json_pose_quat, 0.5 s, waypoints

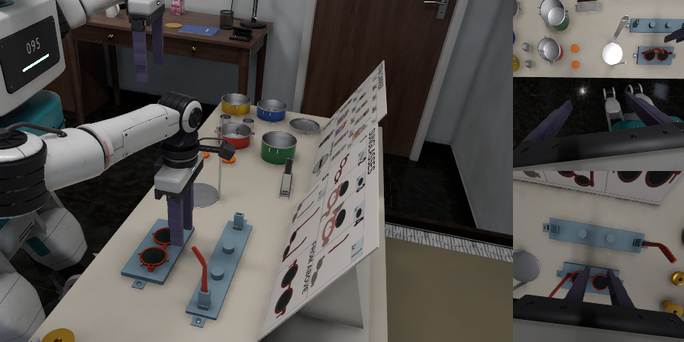R 457 -129 86, 0 0 -100, -14 -99 0, 40. L 309 211 292, 0 0 -100, 0 -100 0, 128. Camera 611 -797 659, -2 85 -53, 99 7 8
{"right": {"position": [0.457, -0.129, 0.086], "rotation": [0.002, -0.997, 0.072, -0.002], "gripper": 0.040}, "left": {"position": [0.309, 0.211, 0.292], "rotation": [0.001, 1.000, 0.000, 0.000], "gripper": 0.128}}

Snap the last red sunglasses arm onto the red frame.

{"right": {"position": [0.462, -0.214, 0.082], "rotation": [0.002, -0.997, 0.077, -0.002]}}
